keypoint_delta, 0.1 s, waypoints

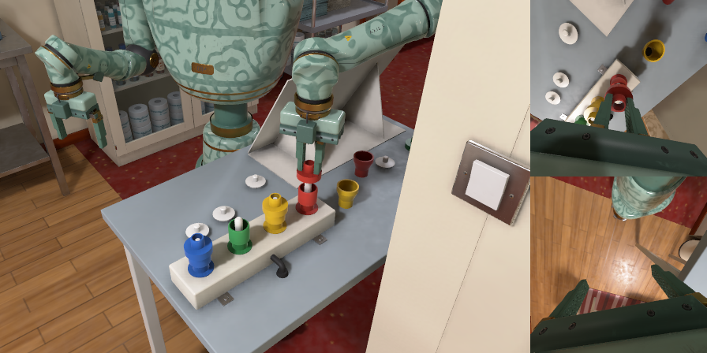R -453 591 960, 0 100 0, 94 0 -35, 110. L 84 519 736, 0 100 0, 93 0 -38, 23. Base. Camera 675, 0 60 80, 100 1 0

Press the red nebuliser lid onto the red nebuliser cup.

R500500500 L501523501489500502509501494 B500500500
